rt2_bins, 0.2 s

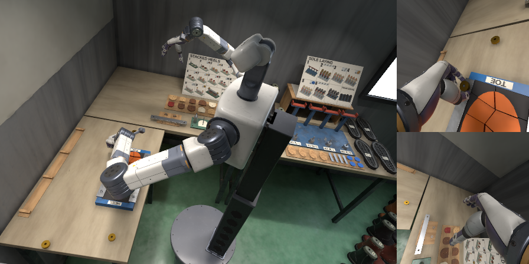R 538 -317 432, 0 0 -100, 100 0 0, 96, tips 15 -12 123, 21 106 124, 4 106 125, -13 107 122, -28 104 102. L 576 113 53, 0 -1 -100, -93 37 0, 16, tips 14 -25 124, 15 -67 125, 7 -45 70, -10 -42 63, -22 -41 56. Camera -39 786 1066, 22 -70 -68, -89 -43 16

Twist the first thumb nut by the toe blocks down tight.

0 128 128 128 128 128 128 0 128 128 128 128 128 128 128 128 128 128 128 128 128 128 128 128 128 128 128 128 128 255 127 123 127 129 132 127 128 128 128 128 128 128 128 128 128
